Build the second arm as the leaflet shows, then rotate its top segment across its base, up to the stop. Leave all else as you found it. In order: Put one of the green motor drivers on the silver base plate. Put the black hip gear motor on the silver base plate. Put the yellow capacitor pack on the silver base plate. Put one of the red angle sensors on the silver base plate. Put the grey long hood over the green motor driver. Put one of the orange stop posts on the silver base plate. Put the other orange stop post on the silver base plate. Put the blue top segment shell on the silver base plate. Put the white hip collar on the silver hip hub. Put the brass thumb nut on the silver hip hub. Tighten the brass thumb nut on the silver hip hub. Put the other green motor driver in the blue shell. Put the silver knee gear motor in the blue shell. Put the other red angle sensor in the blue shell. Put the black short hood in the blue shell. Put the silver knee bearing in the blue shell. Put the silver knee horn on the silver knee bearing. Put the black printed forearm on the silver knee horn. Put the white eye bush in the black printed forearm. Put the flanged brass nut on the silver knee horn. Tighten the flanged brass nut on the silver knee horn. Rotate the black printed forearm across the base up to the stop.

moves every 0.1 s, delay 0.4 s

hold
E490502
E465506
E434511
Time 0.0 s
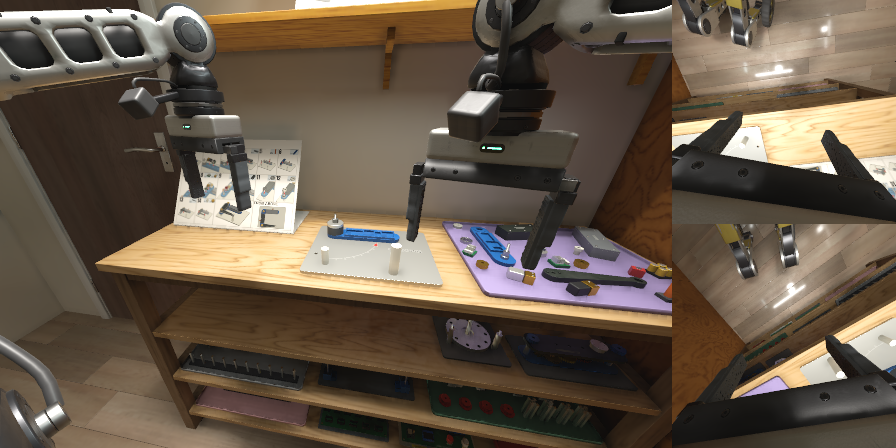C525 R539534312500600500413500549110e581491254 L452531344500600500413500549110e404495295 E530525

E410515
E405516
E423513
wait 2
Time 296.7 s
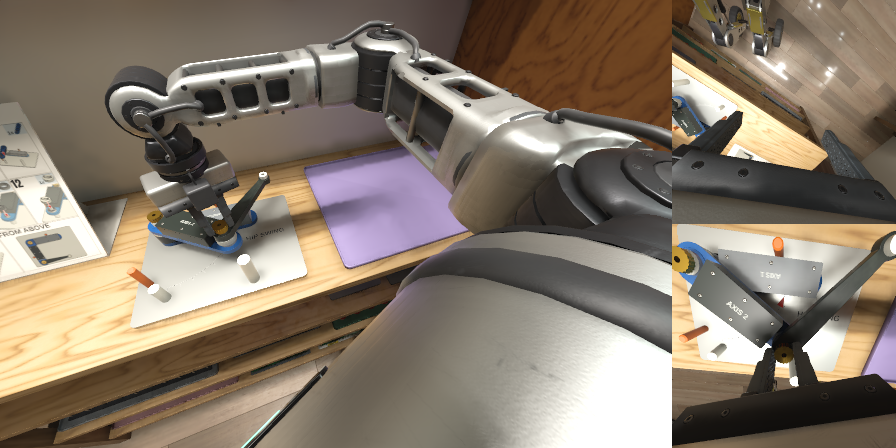C550 R449583324499600500572501570025e519527344 L400523230500600500426500433110e413482160 E458550

R497500526501483500500
R497500519501488499500
R498500513500492499500
R499500509500495499500
R500500507501497499500
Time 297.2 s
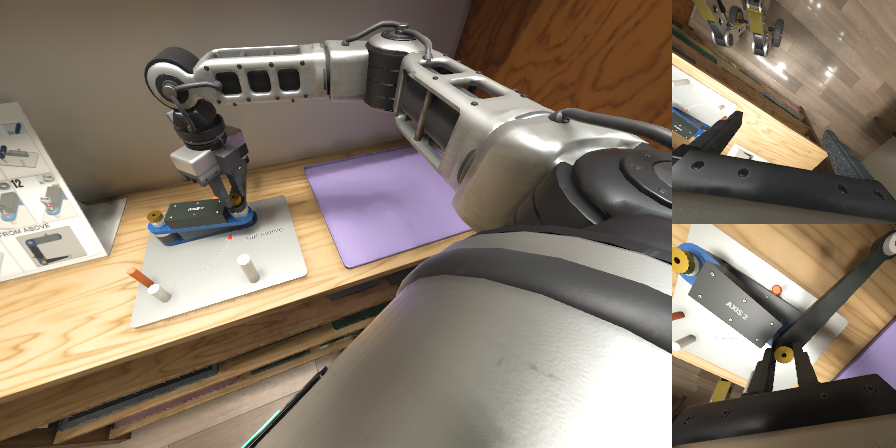C550 R449583340499600499540501592025e522527345 L400523230500600500426500433110e413482160 E458550

R500500505501498500500
R501500504
hold
R501500502501500499500
hold
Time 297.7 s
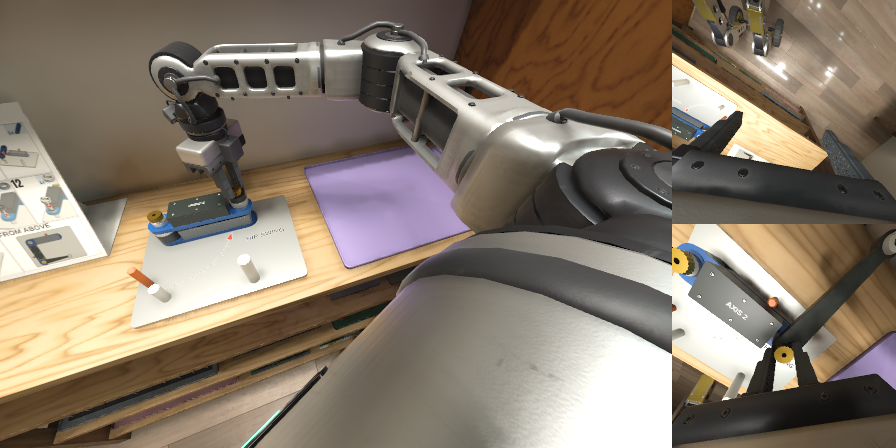C550 R448583345500600499527501596025e520527344 L400523230500600500426500433110e414482160 E458550

hold
R500500501501500500521
hold
R499500499
R499500499500500499500
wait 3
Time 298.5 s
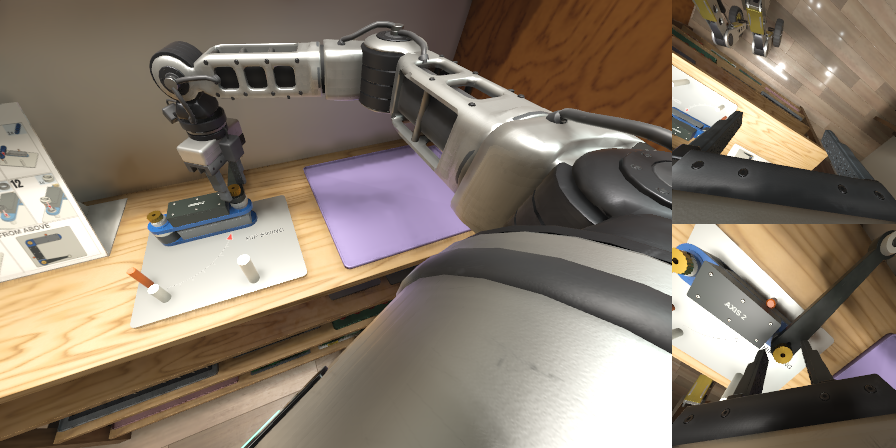C550 R448583346499600500527500596046e520527344 L400523230500600500426500433110e413482160 E458550

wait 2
R501491497
R502480493
R505469484
R509463475
R511462471
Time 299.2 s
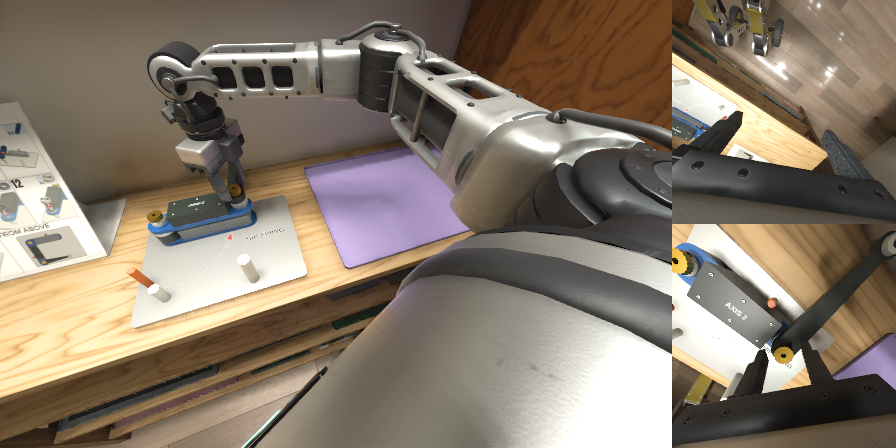C550 R447582345500600500527500596046e520527344 L400523230500600500426500433110e413482160 E458550

R510466471
R507475477
R505484486
R503493494
R501498498
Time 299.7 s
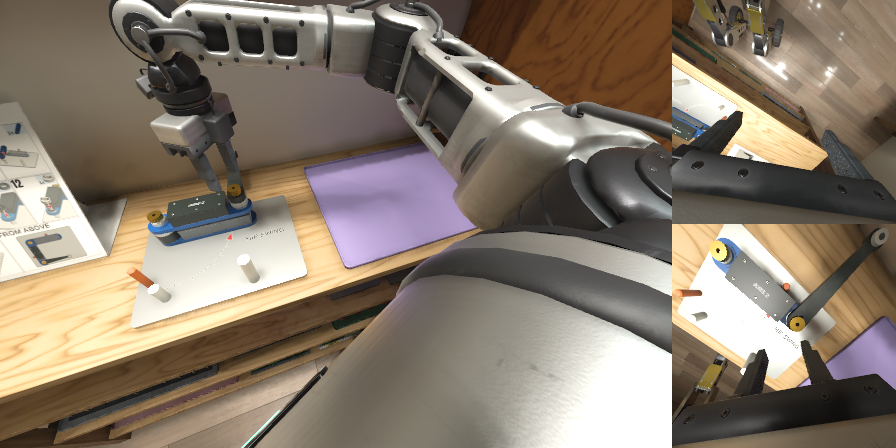C550 R451565334500600500527500596046e522518344 L400523230500600500426500433110e413482160 E458550

hold
hold
hold
hold
hold
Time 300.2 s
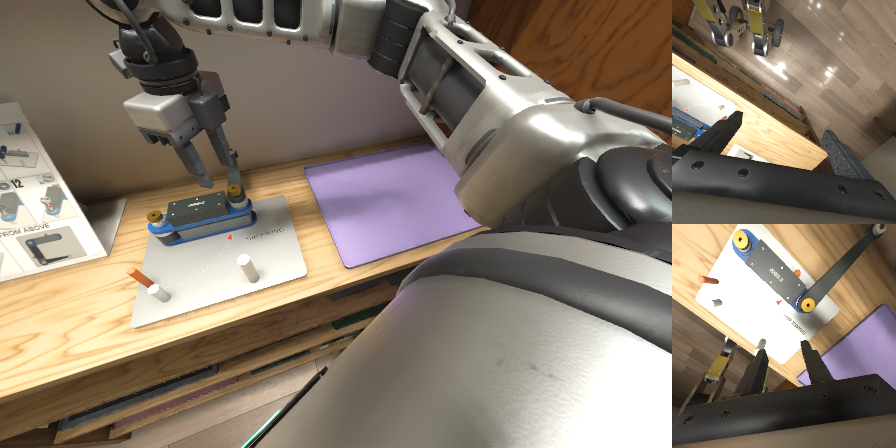C550 R453559329500600500527500596046e523516344 L400523230500600500426500433110e413482160 E458550

hold
hold
hold
hold
hold
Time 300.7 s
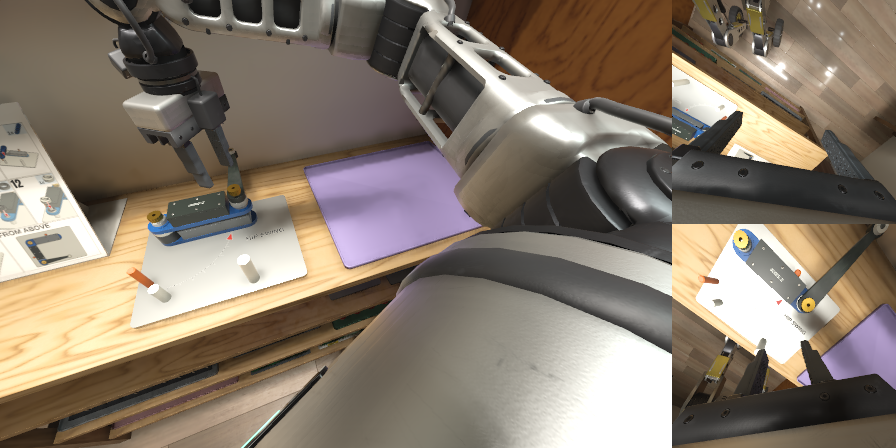C550 R453559329500600500527500596046e523516344 L400523230500600500426500433110e413482160 E458550

hold
hold
hold
hold
hold
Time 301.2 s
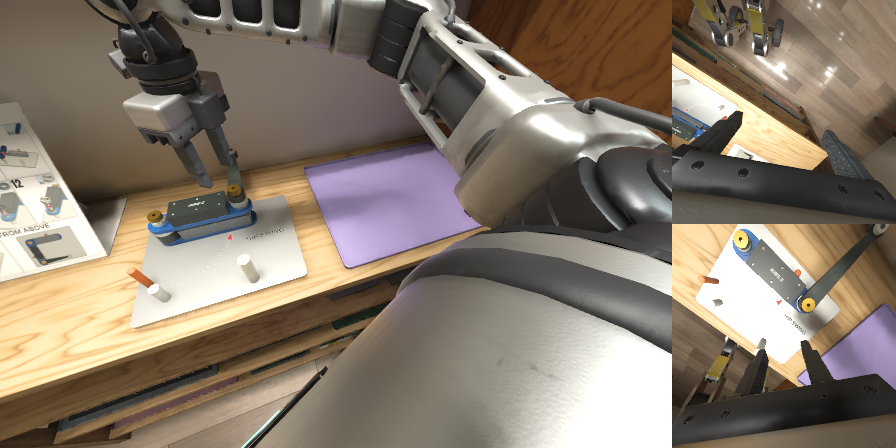C550 R453559329500600500527500596046e523516344 L400523230500600500426500433110e413482160 E458550

done
